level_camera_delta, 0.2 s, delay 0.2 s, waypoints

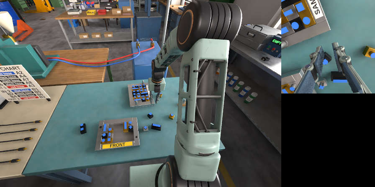R 94 599 507, 0 100 -2, 100 1 4, 23. Base. Camera 702, 0 72 69, 100 0 0

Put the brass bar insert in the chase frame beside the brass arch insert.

R599501565501502499500 B500501500
